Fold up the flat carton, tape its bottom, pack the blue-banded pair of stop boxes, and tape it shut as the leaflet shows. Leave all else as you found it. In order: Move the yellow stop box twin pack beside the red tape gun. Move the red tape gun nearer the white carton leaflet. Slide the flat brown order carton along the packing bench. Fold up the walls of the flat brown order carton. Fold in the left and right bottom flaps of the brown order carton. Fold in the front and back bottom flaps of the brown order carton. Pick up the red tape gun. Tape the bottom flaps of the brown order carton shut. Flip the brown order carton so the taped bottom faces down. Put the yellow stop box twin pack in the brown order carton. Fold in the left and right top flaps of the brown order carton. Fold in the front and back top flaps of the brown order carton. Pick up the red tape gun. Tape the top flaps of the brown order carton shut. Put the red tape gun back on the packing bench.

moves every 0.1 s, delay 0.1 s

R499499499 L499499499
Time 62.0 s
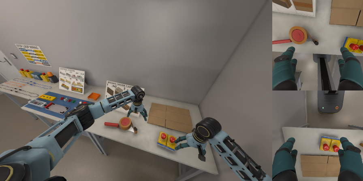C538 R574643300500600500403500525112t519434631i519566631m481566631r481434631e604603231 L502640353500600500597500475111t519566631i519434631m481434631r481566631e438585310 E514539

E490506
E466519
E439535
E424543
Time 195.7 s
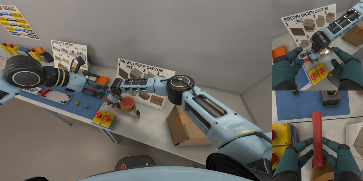C549 R458644343469594512538500593015t519485629i519515631m481515630r481484630e542567307 L457576326554570546565500424076t518546631i519454631m481454631r481546631e374555248 E494550

R501511499t500502499i500497499m500497499r500503499
R502504499t500498500i500502500m500502500r500498500
Rt500496500i500504500m500504500r500496500
R502499498500500499500t500492501i500509500m500508500r500492500
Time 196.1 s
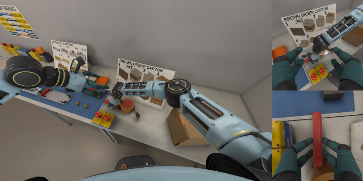C549 R458649343468594513538500593019t519483630i519517631m481517631r481482631e541569306 L457576326554570546565500424076t518546631i519454631m481454631r481546631e374555249 E494550

Rt500491501i500510500m500509500r500491500
R501499499t500494501i500507500m500507500r500494500
Ri500503500
R501490499t500490500i500510500m500510500r500490500
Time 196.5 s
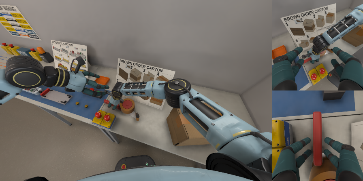C549 R458649343468594513538500593036t519474631i519526631m481526631r481474631e541569306 L457576326554570546565500424076t518546631i519454631m481454631r481546631e374555249 E494550

R501470499t500489500i500510500m500511500r500489500
R501449499i500509500m500509500
R502436499e511466510
R501441498
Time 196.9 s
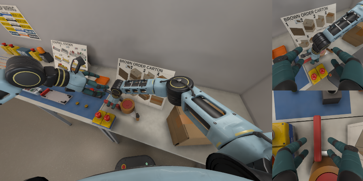C549 R458642343468594513538500592055t519464631i519535631m481535631r481465631e543566308 L457576326554570546565500424076t518546631i519454631m481454631r481546631e374555249 E494550

R501460499
hold
hold
hold
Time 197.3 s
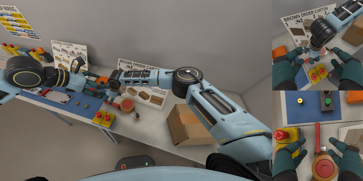C549 R458628343468594513538500593058t519463631i519536631m481537631r481463631e545558310 L457576326554570546565500424076t518546631i519454631m481454631r481546631e374555249 E494550

hold
L501499497500499500500
R502495499500499500500t500494500i500506500m500506500r500494500 L501500496
R502476499500493501500t500483500i500518500m500518500r500482500
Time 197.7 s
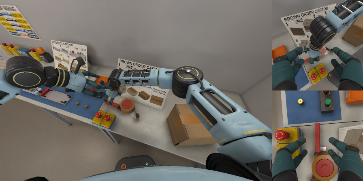C549 R458627343468594513538500593058t519463631i519537631m481537631r481463631e545558310 L457576326554570546565500424076t518546631i519454631m481454631r481546631e374555248 E494550

R502455499501487502500t500472500i500529500m500529500r500471500
R505440499501482503500r500476500
R510437498501480503500e517476503 Le500502501
R520445496500479503500
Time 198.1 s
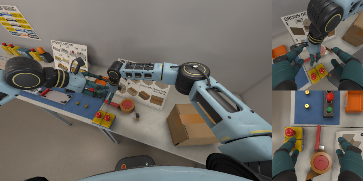C549 R459614343465593509525500597112t519436631i519563632m481563631r481437631e548554310 L457577325554570546565500424076t518546631i519454631m481454631r481546631e374555248 E494550

R531455494500480503500
R545470491499481503500
R557482489499482503500 L502499499500499501500
R567492487499483502500e564504492
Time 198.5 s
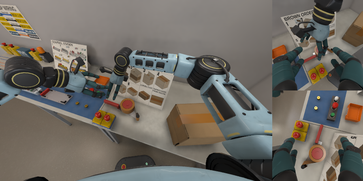C549 R468600341461592502504499600112t519434631i519566631m481566631r481434631e559548311 L457576325554570546565500424076t518546631i519454631m481454631r481546631e374555248 E494550

R571497487499483502500e565505487
R574500486499485502500e564505482
R574500485499486502500e563506477
R574500485499488502500e561506472
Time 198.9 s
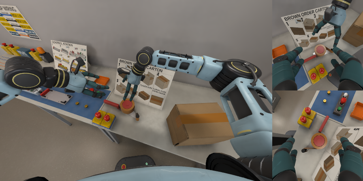C549 R490599337458591495486499599112t519434631i519566631m481566631r481434631e579549308 L457577325553571547566500425076t518546631i519454631m481454631r481546631e374555248 E494550

R574500485498490503500e558505467
R574501485498491502500
R574501485498492502500
R574501485498494502500
